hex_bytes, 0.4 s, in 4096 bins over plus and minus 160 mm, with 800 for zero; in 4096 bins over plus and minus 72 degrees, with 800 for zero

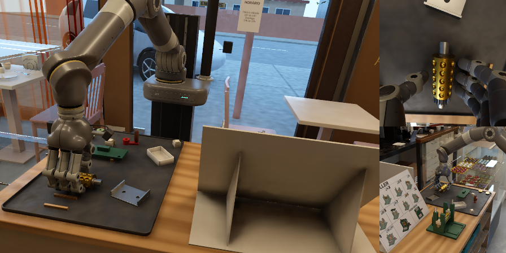R -265 432 610, 0 100 0, -15 0 -99, 51, tips 0 -39 176, 30 37 178, 0 36 178, -30 37 178. Base. Camera 464, 3 39 92, 100 -9 0

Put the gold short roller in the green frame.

800804807800800800CFC8008A37FF80076E80180075E7FF800765801800800800
